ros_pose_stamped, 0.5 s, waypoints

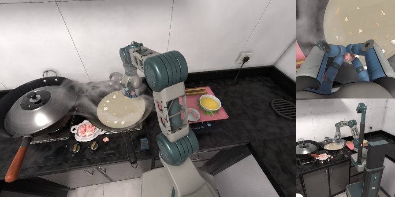R 549 271 183, -2 2 -100, 77 64 0, 25, tips 0 -10 154, 14 0 156, 0 34 156, -17 0 155. Base. Head 2 49. Camera 19 166 756, 66 2 -75, 3 -100 0
pose: {position: {x: 0.5487, y: 0.2709, z: 0.1829}, orientation: {x: -0.423, y: -0.906, z: -0.003, w: 0.013}}
gripper: {position: 0.0251}
thumb: {thumb_x: 0.0000, thumb_y: -0.0098, thumb_z: 0.1542}
index: {index_x: 0.0143, index_y: 0.0000, index_z: 0.1556}
middle: {middle_x: 0.0000, middle_y: 0.0343, middle_z: 0.1555}
ring: {ring_x: -0.0173, ring_y: 0.0000, ring_z: 0.1553}
base: {forward: 0.0000, left: 0.0000, turn_left: 0.000}
head: {pan: 0.030, tilt: 0.849}

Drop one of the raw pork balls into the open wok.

pose: {position: {x: 0.5609, y: 0.3360, z: 0.1429}, orientation: {x: -0.422, y: -0.907, z: 0.000, w: 0.003}}
gripper: {position: 0.0102}
thumb: {thumb_x: 0.0000, thumb_y: -0.0091, thumb_z: 0.1539}
index: {index_x: 0.0065, index_y: 0.0000, index_z: 0.1516}
middle: {middle_x: 0.0000, middle_y: 0.0291, middle_z: 0.1546}
ring: {ring_x: -0.0098, ring_y: 0.0000, ring_z: 0.1525}
base: {forward: 0.0001, left: 0.0000, turn_left: 0.000}
head: {pan: 0.032, tilt: 0.848}
